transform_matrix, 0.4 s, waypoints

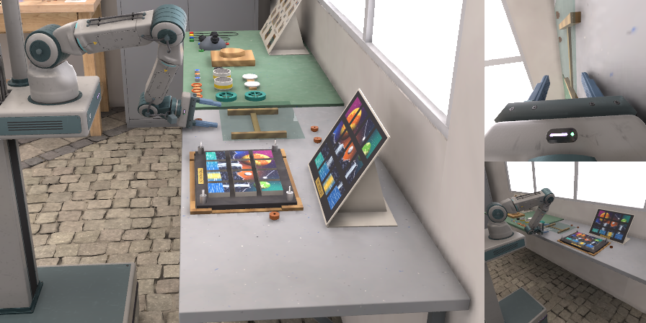R 562 85 47, 98 0 -19, -19 0 -98, 64. Base. Camera 499 -2001 822, 7 91 -41, 100 -7 0
matrix: -0.001 -0.185 0.983 0.562 -1.000 -0.002 -0.001 0.085 0.002 -0.983 -0.185 0.047; gripper: 0.064
base: 0.000 0.000 0.000

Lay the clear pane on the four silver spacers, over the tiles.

matrix: 0.000 -0.185 0.983 0.600 -1.000 0.002 0.000 0.086 -0.002 -0.983 -0.185 0.046
